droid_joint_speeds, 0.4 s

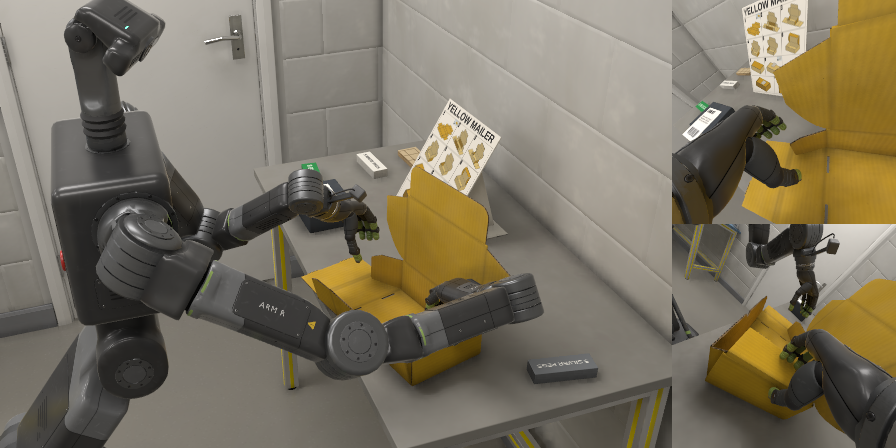R joints 59 21 -40 44 99 -95 -93, 531 -140 887, -8 30 -95, -26 92 31, 50, tips 15 13 124, 21 77 125, 4 80 125, -12 74 122, -27 76 109. L joints 24 13 -33 116 -15 -104 80, 476 145 906, 28 -17 -95, -67 -74 -6, 69, tips 15 -5 124, 21 -89 125, 4 -89 125, -13 -89 122, -28 -92 108. Torso joints 327. Base. Camera 20 -1186 1802, 24 82 -51, 95 -30 -3

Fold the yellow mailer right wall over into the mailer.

[0.00, 0.00, 0.00, 0.00, 0.00, 0.00, 0.00, 0.49, 0.000, 0.000, 0.000, 0.000, 0.000, 0.000, 0.000, 0.000, 0.000, 0.000, 0.000, 0.000, 0.000, 0.000, 0.000, 0.11, -0.02, -0.09, 0.15, 0.30, -0.20, -0.43, 0.00, 0.000, 0.019, 0.000, 0.000, -0.019, 0.002, 0.000, -0.019, 0.000, 0.000, -0.022, 0.000, -0.001, -0.016, -0.008, 0.000, 0.000, 0.000, 0.000]
